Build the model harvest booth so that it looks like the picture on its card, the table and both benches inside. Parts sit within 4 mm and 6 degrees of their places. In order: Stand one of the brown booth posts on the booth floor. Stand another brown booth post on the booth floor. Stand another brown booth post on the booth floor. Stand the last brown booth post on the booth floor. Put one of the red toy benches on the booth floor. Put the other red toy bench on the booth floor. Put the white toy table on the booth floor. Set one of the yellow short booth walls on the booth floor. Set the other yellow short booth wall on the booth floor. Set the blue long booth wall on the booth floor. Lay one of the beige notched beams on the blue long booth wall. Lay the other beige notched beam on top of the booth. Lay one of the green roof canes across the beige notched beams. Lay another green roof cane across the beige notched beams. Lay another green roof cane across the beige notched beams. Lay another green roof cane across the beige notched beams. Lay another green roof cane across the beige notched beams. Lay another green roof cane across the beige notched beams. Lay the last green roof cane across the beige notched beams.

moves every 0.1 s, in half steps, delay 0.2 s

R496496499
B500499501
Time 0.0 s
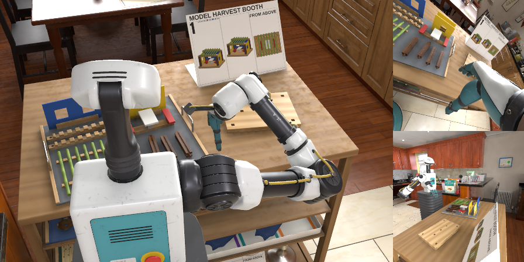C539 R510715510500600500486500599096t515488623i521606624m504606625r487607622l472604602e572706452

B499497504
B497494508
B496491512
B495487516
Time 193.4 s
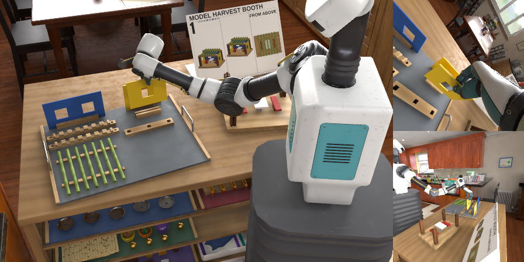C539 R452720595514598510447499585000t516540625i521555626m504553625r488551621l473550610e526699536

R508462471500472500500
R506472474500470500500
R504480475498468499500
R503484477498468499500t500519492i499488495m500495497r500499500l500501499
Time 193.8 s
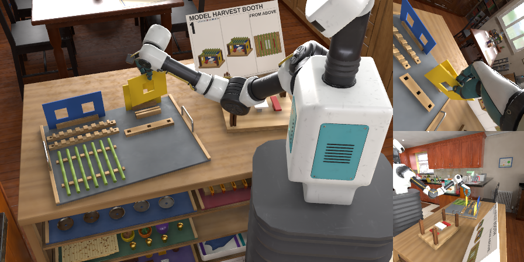C539 R453712589513598513431500573000t516540625i521555626m504553625r488551621l473550610e531700538

R502484478500468500500
R502484478500466500500
R502486478500466500500
R500486477500468500500
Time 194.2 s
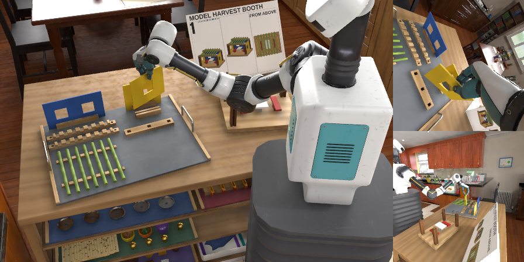C539 R453710585510598516414500551000t516540624i520555626m504553625r488551621l473551609e535700542

R501486480499468502500
R502484478499468502500
R503484480500468500500
R503486480500468500500
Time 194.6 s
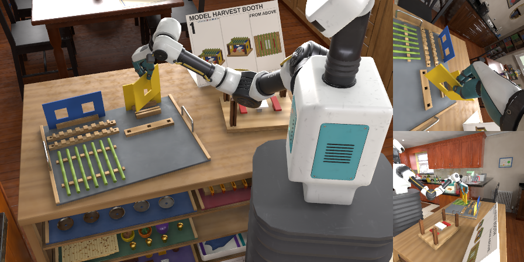C539 R453708581506598517405500532000t516540624i520555626m504553625r488551621l473551609e540699547

R502488478500468500500
R503486477500466500500
R503486477498466499500
R503486477498468499500
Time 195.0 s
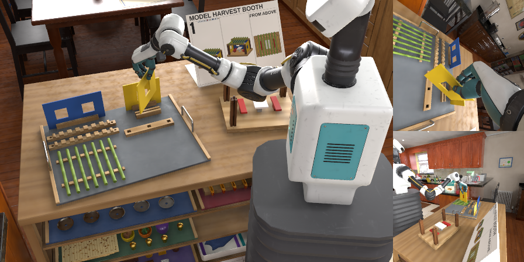C539 R453705576501598519400501504000t516540624i520555626m504553625r488551621l473551609e544696551

R502486478499468502500t499518493r500498499
R503486480499468502500
R503486480500466500500
R502486478500468500500
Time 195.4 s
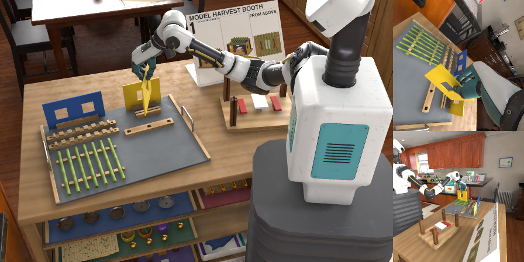C539 R454703572497598518402501480000t515540624i520555626m504553625r487551621l473551609e547692555

R502486478500468500500
R502486478500468500500
R502486478500468500500
R502486478498466499500
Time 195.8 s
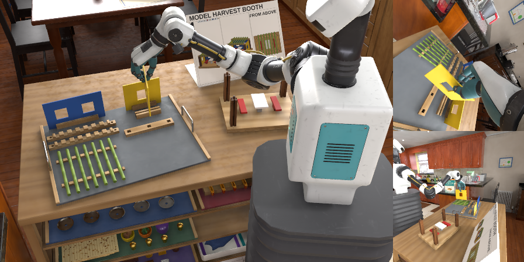C539 R453701569493598517408501460000t515540624i520555626m504553625r487551621l473551609e547690557

R502486478498466499500
R502486478500468500500
R502486478500468500500
R502484478500466500500
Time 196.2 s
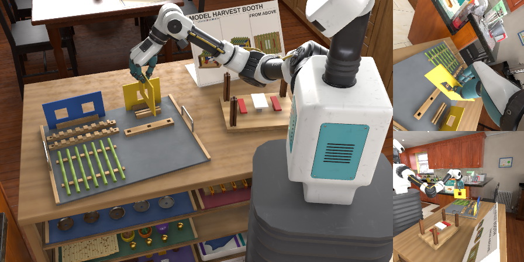C539 R453699564490598515421501439000t515540624i520555626m504553625r487551621l473551609e544688557

R502486478500468500500
R501486480500468500500
R502486481498470499500
R503488484498474499500
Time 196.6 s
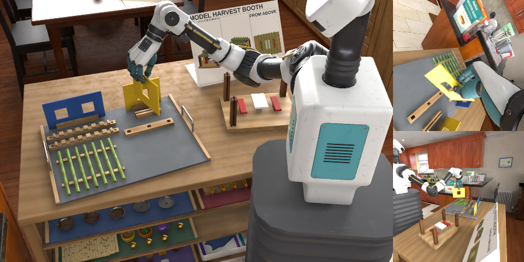C539 R453697560486598512440501420000t515540624i520555626m504553625r487551621l473551609e539687556

R501492486500480500500
R502494488500486500500
R502494491501490498500
R502494494
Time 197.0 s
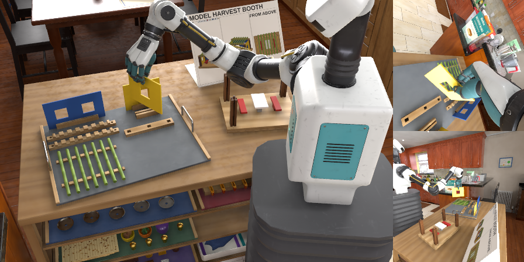C539 R453696558485598509451501413000t515540624i520555626m504553625r487551621l473551609e535686554

hold
Rt498518493i500487495m500495498
hold
hold
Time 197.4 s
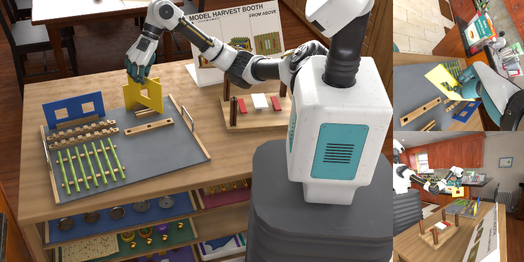C539 R453696557485598509453501412000t515540624i520555626m504553625r487551621l473551609e534686553

B500500495
B500500486
B500500475
B500500465
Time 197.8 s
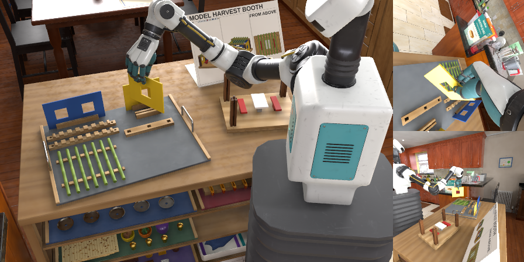C539 R455696559486598510451502413000t515540625i521555626m504553625r487551621l473551609e536686554

B500500455
B500500447
B500500440
B500500433
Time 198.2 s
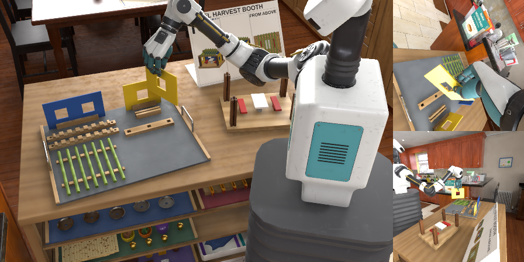C539 R471696573487598512440501420000t515540625i521555626m504553625r487551621l473551609e551686557

B500500428
B500500424
B500500422
B500500421
